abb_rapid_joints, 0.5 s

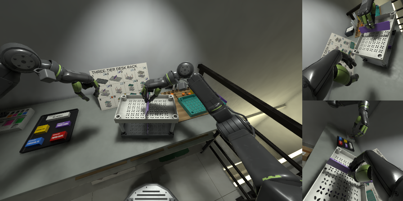R joints 62 20 -42 88 92 -79 -31, 484 18 245, -6 31 -95, 8 95 31, 0, tips 15 39 125, 24 53 126, 7 54 125, -11 43 56, -22 42 51. L joints 78 69 -53 110 94 -79 1, 452 272 297, 0 0 -100, -76 64 0, 23, tips 15 -28 125, 24 -66 126, 6 -66 125, -10 -40 66, -21 -39 60. Torso joints 380. Base. Head 0 43. Camera 106 2 594, 73 0 -68, 0 -100 0
T_ROB_R: MoveAbsJ [61.9,20.1,-41.5,88.3,91.9,-78.8,-30.7], vmax, fine, tool0;
T_ROB_R: g_MoveTo 0.0;
T_ROB_R: Set_thumb [15.2,38.7,124.8];
T_ROB_R: Set_index [23.5,52.5,125.5];
T_ROB_R: Set_middle [6.7,53.8,124.9];
T_ROB_R: Set_ring [-10.6,42.9,55.7];
T_ROB_R: Set_little [-22.0,42.0,51.1];
T_ROB_L: MoveAbsJ [78.1,68.5,-52.6,110.3,94.4,-79.1,1.4], vmax, fine, tool0;
T_ROB_L: g_MoveTo 23.3;
T_ROB_L: Set_thumb [15.0,-27.6,124.7];
T_ROB_L: Set_index [23.7,-65.9,125.9];
T_ROB_L: Set_middle [6.3,-65.9,125.1];
T_ROB_L: Set_ring [-10.0,-39.9,65.7];
T_ROB_L: Set_little [-21.0,-39.4,59.6];
Set_torso [380.0];
Set_base [0.0,0.0,0.0];
Set_head [0.0,42.9];

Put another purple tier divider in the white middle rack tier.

T_ROB_R: MoveAbsJ [61.2,19.8,-41.8,86.3,92.0,-78.7,-33.3], vmax, fine, tool0;
T_ROB_R: Set_thumb [17.3,48.6,121.9];
T_ROB_R: Set_index [22.6,47.2,123.4];
T_ROB_R: Set_middle [6.3,49.7,123.0];
T_ROB_R: Set_ring [-10.8,43.2,55.4];
T_ROB_R: Set_little [-21.6,41.9,51.1];
T_ROB_L: g_MoveTo 23.4;
T_ROB_L: Set_thumb [14.9,-26.9,124.4];
T_ROB_L: Set_middle [6.3,-66.2,125.2];
T_ROB_L: Set_ring [-10.1,-39.9,65.6];
T_ROB_L: Set_little [-20.7,-39.4,59.7];
Set_base [0.0,0.1,0.0];
Set_head [0.1,42.9];
